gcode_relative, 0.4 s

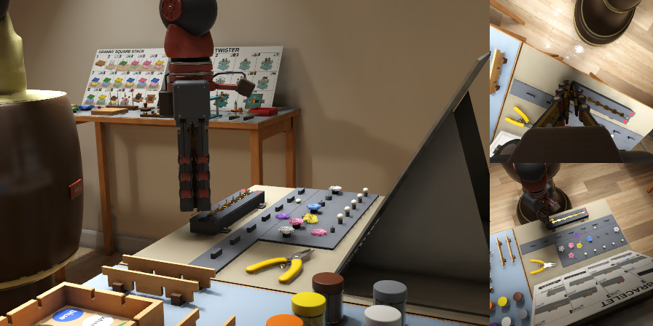R 481 -229 57, -1 0 -100, -18 98 0, 6. Camera 636 -1063 287, -9 97 -21, 100 9 -2

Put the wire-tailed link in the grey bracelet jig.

G91 G1 X3.5 Y1.3 Z-1.8 A0.0 B0.0 C0.0 S0.0
